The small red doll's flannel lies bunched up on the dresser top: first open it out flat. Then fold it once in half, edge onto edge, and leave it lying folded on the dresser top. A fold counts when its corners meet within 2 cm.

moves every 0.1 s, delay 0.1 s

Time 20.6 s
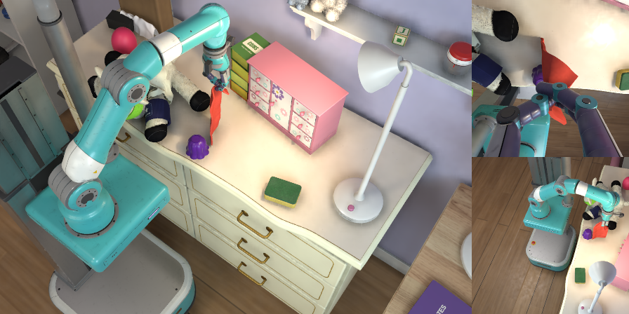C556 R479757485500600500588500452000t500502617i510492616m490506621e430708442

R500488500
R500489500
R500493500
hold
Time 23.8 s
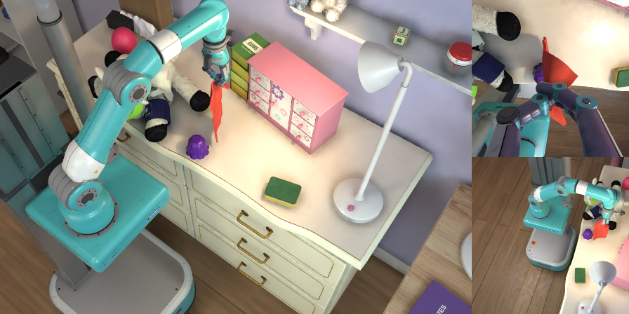C556 R479753485500600500588500452000t500502617i510492616m490506621e431709442

hold
hold
hold
hold
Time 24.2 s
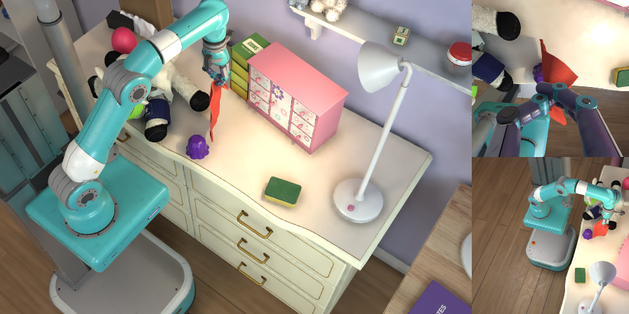C556 R479753485500600500588500452000t500502617i510492616m490506621e431709442

hold
hold
hold
hold
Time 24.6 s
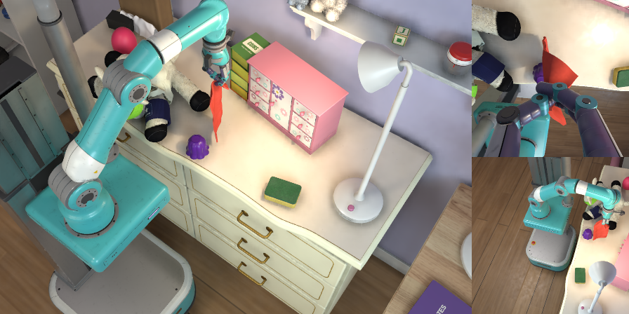C556 R479753485500600500588500452000t500502617i510492616m490506621e431709442

hold
hold
hold
hold
